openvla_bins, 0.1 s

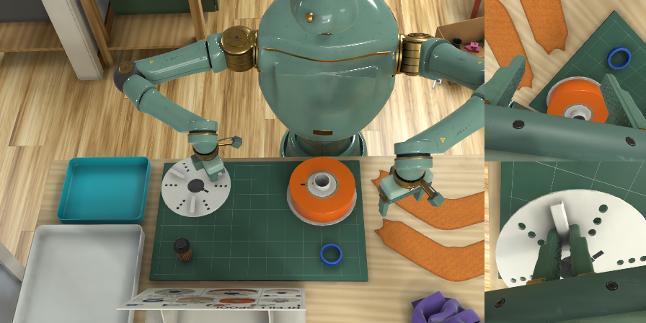R -85 39 1770, 8 55 83, 44 73 -52, 11. L 380 100 1488, 8 54 84, -91 38 -16, 85. Base. Camera 1571, -9 -54 -83

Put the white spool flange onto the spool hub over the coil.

128 128 128 128 128 128 0 128 128 128 128 128 128 197 128 128 128
